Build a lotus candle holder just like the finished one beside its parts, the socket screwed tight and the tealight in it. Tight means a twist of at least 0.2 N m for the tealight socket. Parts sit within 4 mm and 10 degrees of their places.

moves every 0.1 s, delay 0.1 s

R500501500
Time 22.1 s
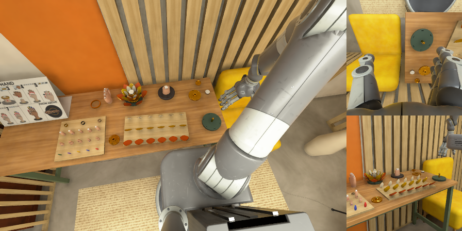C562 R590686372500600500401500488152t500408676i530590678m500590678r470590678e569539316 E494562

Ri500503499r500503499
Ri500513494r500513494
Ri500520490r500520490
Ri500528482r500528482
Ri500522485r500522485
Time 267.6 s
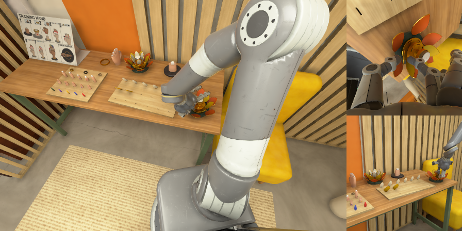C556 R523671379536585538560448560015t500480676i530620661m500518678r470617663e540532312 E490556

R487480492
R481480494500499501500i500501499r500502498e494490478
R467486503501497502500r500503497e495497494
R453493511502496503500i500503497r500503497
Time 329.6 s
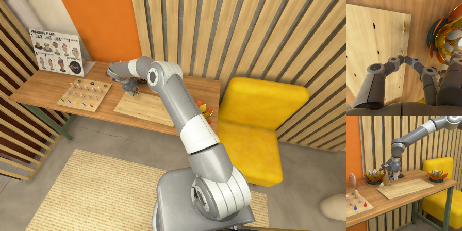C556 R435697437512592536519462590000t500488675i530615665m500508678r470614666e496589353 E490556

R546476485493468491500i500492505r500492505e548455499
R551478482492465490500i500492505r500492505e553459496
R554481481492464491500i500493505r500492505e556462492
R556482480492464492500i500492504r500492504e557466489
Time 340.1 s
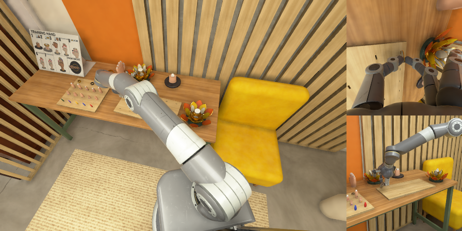C556 R416703443515584552523446581001t500486675i530620661m500511678r470622659e470608342 E490556

Rt500501499i500499500m500497498r500495504
R500500500t500504499i500495504m500495498r500492506
R500497500i500495504r500492506
R500495500i500498501r500492506
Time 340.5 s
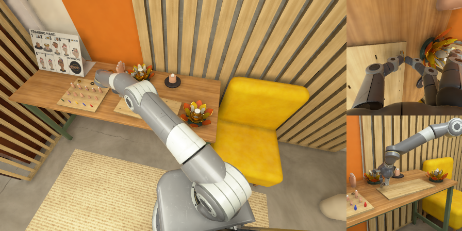C556 R416702443515584552523446581000t500487675i530615666m500509677r470616663e470608342 E490556

R500494500r500493505
R500494500i500501499m500496499r500493505
R500495500r500493504
R501495500
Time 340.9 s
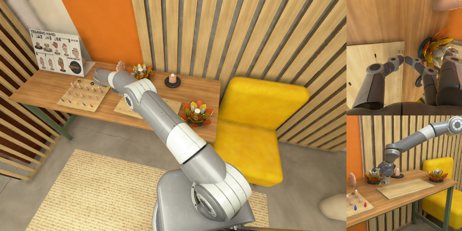C556 R416699443515584552523446581000t500487675i530610669m500509677r470608669e470605342 E490556

R501495500t500503499
R500496500
hold
R500500500
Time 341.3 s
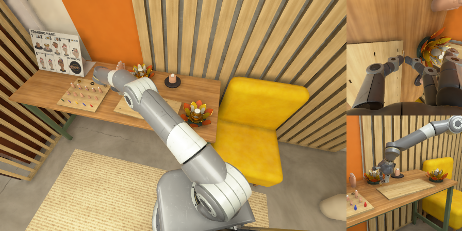C556 R416698443515584552523446581000t500487675i530610669m500509677r470605671e471604342 E490556

hold
hold
R508494498500507500500t500504499m500494498
R519488495500515501500t500507497i500503498m500490496r500498501
R532486491499524501500t500509496i500501499m500488494r500495503e505487501
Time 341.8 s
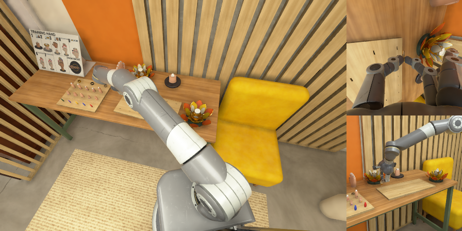C556 R420695442520584550533446577000t500487676i530610669m500508677r470605671e471601341 E490556

R544488488498533501500i500500499m500487494r500494504
R550488487498538501500i500498501m500488495r500493504
R552488486498540501500i500494503r500494503
R554489485498540502500i500492505
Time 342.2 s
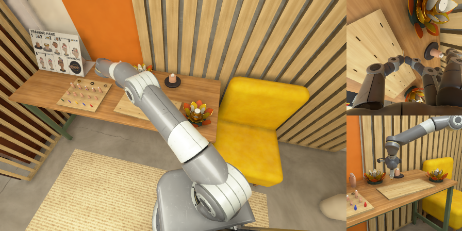C556 R441688436540586532570449550000t500488675i530608670m500508677r470598675e474598343 E490556

R556490485499540502500
R557490485499541501500i500493504r500498501
R557491486499541502500
R558492486499540502500
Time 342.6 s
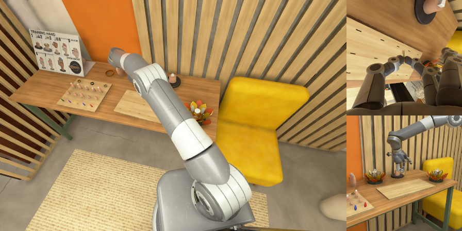C556 R466684429547588504588453500000t500488675i530599675m500508677r470595676e483592347 E490556

R559491485499540502500e534482513
R559492485500540501500e538481512
R559493485500540501500
R558494484501540502500
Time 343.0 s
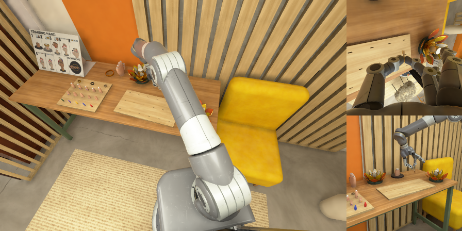C556 R491680422538590478573456448000t500488675i530598675m500508677r470595676e499583352 E490556

R559494485501540501500
R559495484501541501500
R558497484501540501500
R558499484502540500500
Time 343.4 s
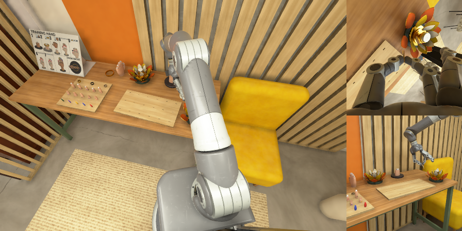C556 R516678415517591463530459414000t500488675i530598675m500508677r470595676e516573352 E490556

R556501483502539500500
R550505484502536500500e537483493
R542510485501530500500
R525517487500518500500
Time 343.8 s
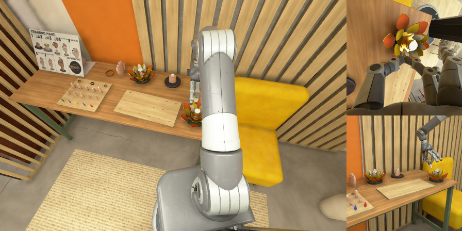C556 R538680408496592461480461410000t500488675i530598675m500508677r470594676e532567350 E490556

R508521490500508500500
R499521492
R499517494
R500510497
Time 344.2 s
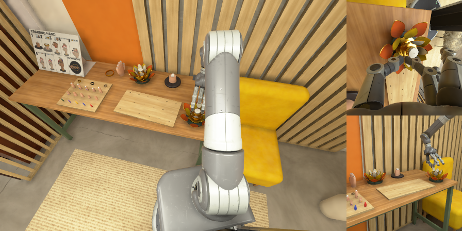C556 R540688404493592462473461412000t500488675i530598675m500508677r470594676e533568351 E490556

hold
hold
hold
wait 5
R498504499502499499500
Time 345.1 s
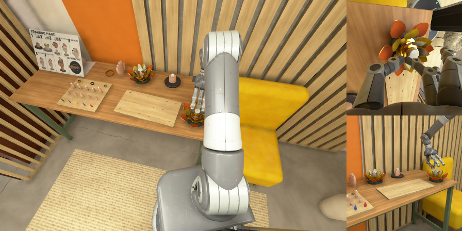C556 R540689404493592462474461412000t500488675i530598675m500508677r470594676e533568351 E490556

R496506499503498499500
R496505498e490496498
R498504499e489499499
R498505499
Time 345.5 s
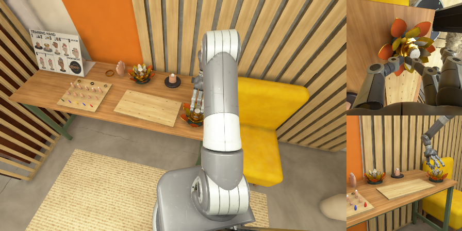C556 R539690404495593464475464410000t500488675i530598675m500508677r470594676e530568351 E490556

R498505499
R499505499
R500505500
R500504500
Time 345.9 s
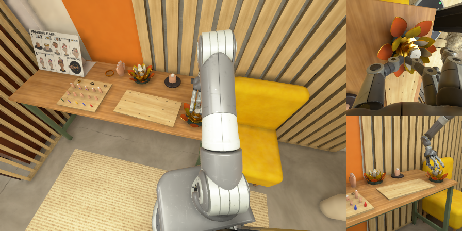C556 R538692403495593464475464410000t500488675i530598675m500508677r470594676e529568351 E490556

R500504500
hold
hold
Rt500506497i500499500m500491496
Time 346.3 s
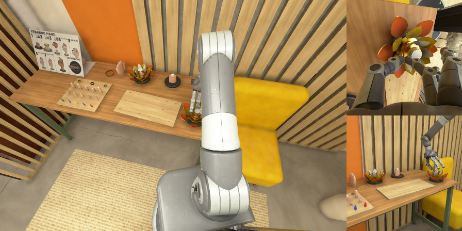C556 R538693404495593464475464410000t500488675i530598675m500508677r470594676e529569352 E490556

R500501499t500502499m500497499
Rt500499500i500501500m500501500
Rt500498500i500501500m500502500
Rt500497500m500503500
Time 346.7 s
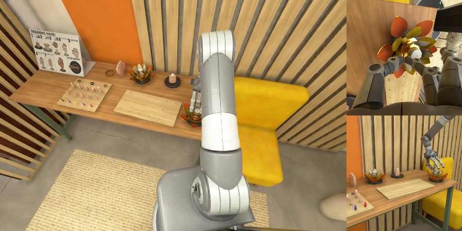C556 R538693403495593464475464410000t500487675i530599675m500510677r470594676e529568351 E490556

Rt500496500m500504500
Rt500493500i500512492m500507500r500515492
Rt500495501i500515491m500506501r500519489
Ri500516490r500523485
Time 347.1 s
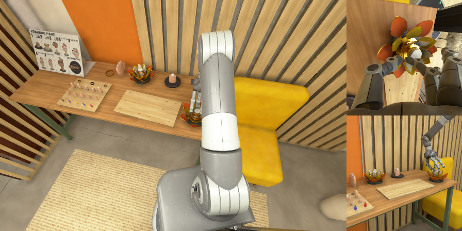C556 R538693403495593464475464410011t500481675i530607670m500516677r470605671e529568351 E490556

Ri500515489m500502501r500516489
R501496502t500491500i500510492m500509500r500511492
R501487506t500483500i500508493m500517500r500507495
R501480508500498500500t500476500i500505496m500524500
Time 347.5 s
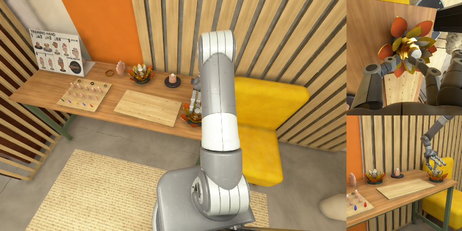C556 R538690404495593464475464410026t500474676i530622660m500524678r470623659e529568351 E490556

R501478508500495500500t500478500m500522500
R500482505501487500500m500514500r500501499
R499488501502475500500r500502498
R498492497502467500500
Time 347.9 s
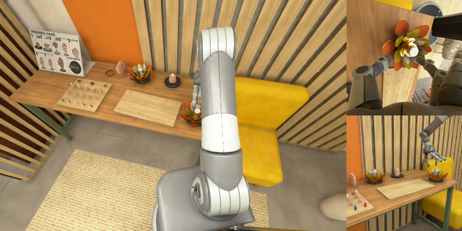C556 R539682407502594466496466406067t500454676i530625657m500545678r470623659e527564348 E490556

R497493496502464500500e493482487
R498494495502462500500r500503497e495480485
R499495495502462500500e495479483
R498496494502462501500
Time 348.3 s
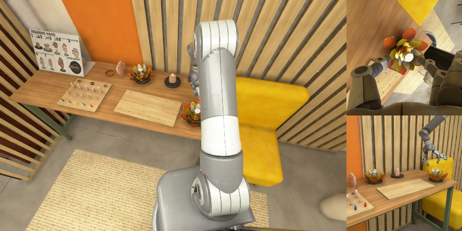C556 R538679405519595475548469418069t500452676i530625657m500545678r470622659e525556342 E490556

R498496494501463501500
R498495494501463501500
R499495494501463502500
R499496493501463502500
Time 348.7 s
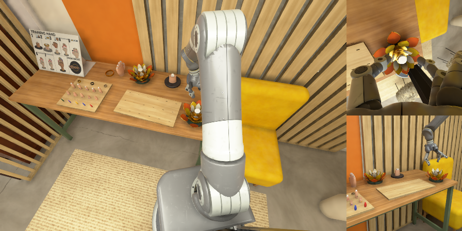C556 R538677403527596491587472459069t500452676i530625657m500545678r470622659e525547334 E490556

R500496494501463502500
R499496494500462502500e515482479
R500496494500463502500
R501496494499463502500
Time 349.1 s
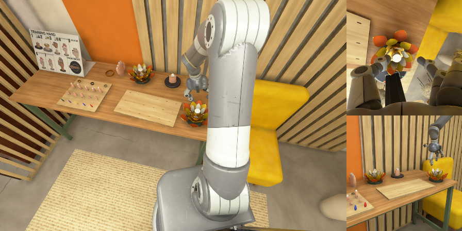C556 R538675400524597507596475515069t500452676i530625657m500545678r470622659e531540325 E490556

R500496494499463502500
R500497494499463502500
R501497494498462502500
R501497496498471502500
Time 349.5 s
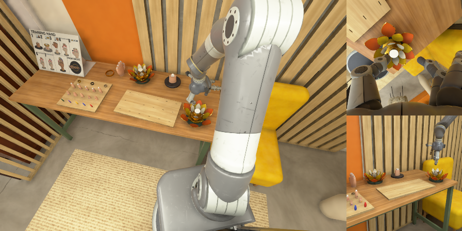C556 R537672398515597517571478566069t500452676i530625657m500545678r470622659e538535318 E490556

R500499498499487501500
R500501500500498501500
hold
hold
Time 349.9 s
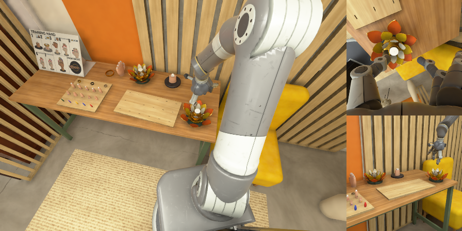C556 R537672398512598518563479574069t500452676i530625657m500545678r470622659e541535317 E490556

hold
R500499497499484500500
R500498495498467501500
R501497495498462501500e528498489
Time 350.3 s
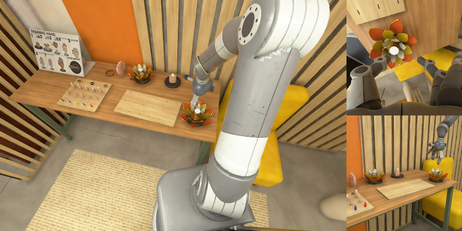C556 R537671397507598519543480588069t500452676i530625657m500545678r470622659e545534315 E490556

R500497495498462501500
R500497495497462500500
R500497496497462500500
R500497496497462500500
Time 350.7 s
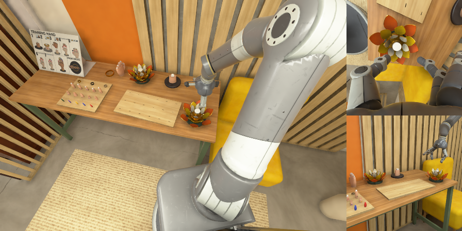C556 R537669395497599516486484598069t500452676i530625657m500545678r470622659e556535313 E490556

R500497496498462500500
R500497496498462499500
R500498495498463499500e521508499
R499498496498463499500e520509500
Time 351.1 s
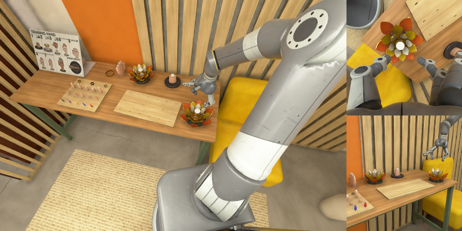C556 R537667392491599509434487574069t500452676i530625657m500545678r470622659e566538312 E490556

R500497496498462498500e516508501
R499497496499462498500
R499498496499462498500
R499498496499463497500
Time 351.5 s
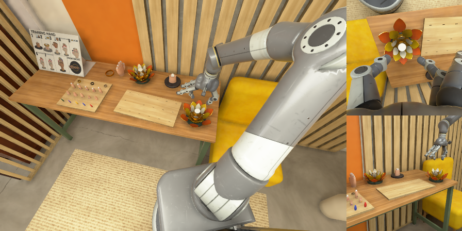C556 R537666390491600502403490524069t500452676i530625657m500545678r470622659e572542313 E490556

R499498496500463497500
R498498495500462498500
R499498495500462498500
R500498495501463498500e506502498
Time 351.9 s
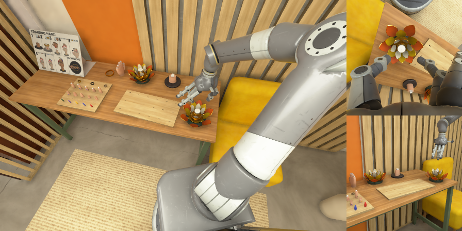C556 R536664388495600498406494466069t500452676i530625657m500545678r470622659e574543314 E490556

R498499495502463498500e507502497
R498499495502462498500
R499500495501463498500
R499501496501466499500
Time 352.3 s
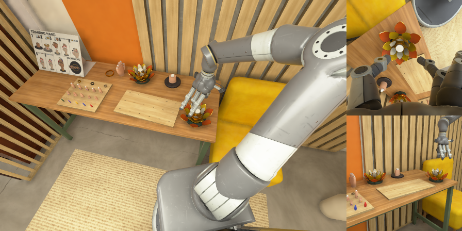C556 R536663386499600498441498419069t500452676i530625657m500545678r470622659e577545313 E490556

R499502496502470499500
R500504497502478499500
R500506498501486500500
R499505499500494500500
